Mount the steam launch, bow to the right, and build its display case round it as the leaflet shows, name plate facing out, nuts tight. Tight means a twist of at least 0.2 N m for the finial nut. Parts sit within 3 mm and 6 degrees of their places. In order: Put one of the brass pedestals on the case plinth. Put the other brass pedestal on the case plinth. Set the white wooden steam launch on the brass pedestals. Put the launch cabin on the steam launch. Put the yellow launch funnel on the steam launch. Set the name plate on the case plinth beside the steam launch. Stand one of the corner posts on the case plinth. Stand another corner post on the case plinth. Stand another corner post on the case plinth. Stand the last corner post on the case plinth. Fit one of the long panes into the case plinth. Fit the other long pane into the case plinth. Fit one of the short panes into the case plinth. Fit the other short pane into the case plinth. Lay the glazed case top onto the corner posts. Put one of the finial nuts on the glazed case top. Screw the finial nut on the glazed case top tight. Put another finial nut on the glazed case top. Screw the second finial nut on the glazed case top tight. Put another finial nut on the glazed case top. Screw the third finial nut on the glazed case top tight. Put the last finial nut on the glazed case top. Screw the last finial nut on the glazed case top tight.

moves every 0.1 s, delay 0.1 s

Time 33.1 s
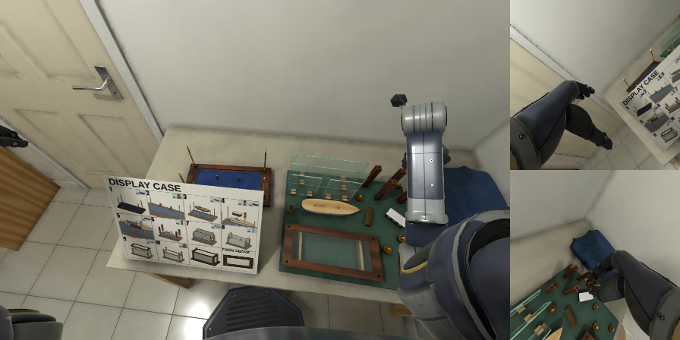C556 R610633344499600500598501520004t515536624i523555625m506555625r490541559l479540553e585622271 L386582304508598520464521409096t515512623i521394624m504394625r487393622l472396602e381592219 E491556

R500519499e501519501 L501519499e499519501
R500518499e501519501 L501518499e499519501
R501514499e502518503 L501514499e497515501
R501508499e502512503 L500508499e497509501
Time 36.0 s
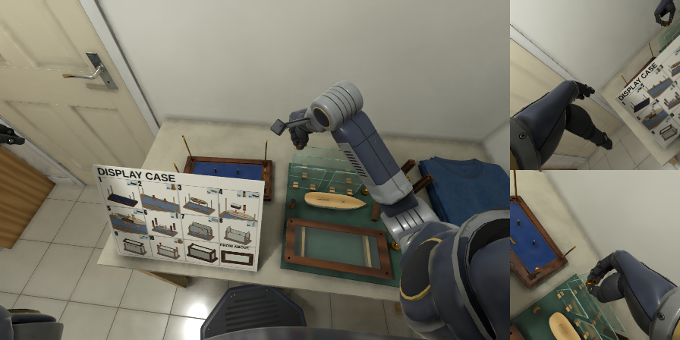C556 R530623354512599496472507596004t514536624i523555625m506555625r490541559l479540553e581614292 L386580304508598520464521409096t515512623i521394624m504394625r487393622l472396602e380591219 E491556

R447510507500474504500e485493517
R449515507500473504500
R451520506500473504500
R452523505500473504500
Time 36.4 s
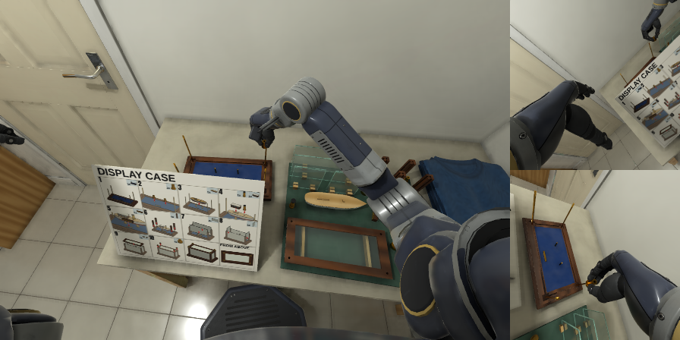C556 R503627358509600501432506573004t514536624i523555625m506555625r490541559l479540553e574610301 L386580304508598520464521409096t515512623i521394624m504394625r487393622l472396602e381590219 E491556

R454527503499474504500t501505499m500497499
R456531502499475503500
R458534502500475503500
R460536501500476502500
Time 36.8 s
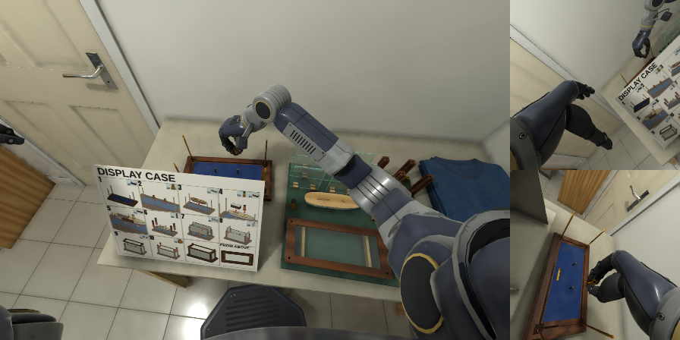C556 R481639360505600501408504539004t515536624i523555625m506555625r490541559l479540553e564608307 L386580304508598520464521409096t515512623i521394624m504394625r487393622l472396602e381591219 E491556

R468533500500481501500
R477528499500486502500
R487520499500491502500 L502499498
R495512500501496501500
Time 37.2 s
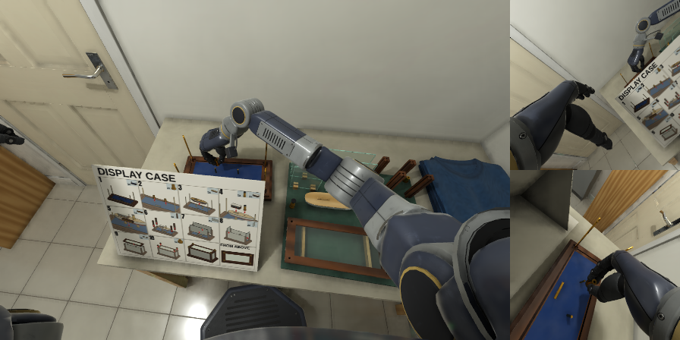C556 R466653360502600502400502509004t515536624i523555625m506555625r490541559l479540553e551605311 L386580304508598520464521409096t515512623i521394624m504394625r487393622l472396602e381590219 E491556

R499505500
hold
hold
hold
